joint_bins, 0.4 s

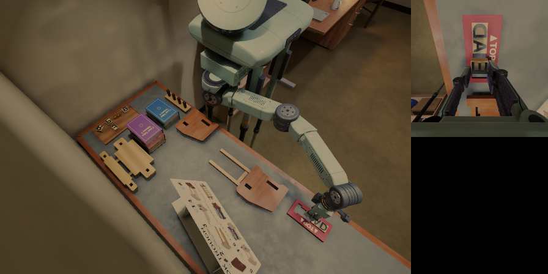R joints -103 98 90 48 84 96 -35, 363 665 82, 0 0 -100, 100 -1 0, 33. Torso joints 598. Base. Camera 805 474 1004, -38 -37 -85, -67 74 -2

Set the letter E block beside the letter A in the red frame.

128 124 130 127 129 125 129 47 128 128 128 128
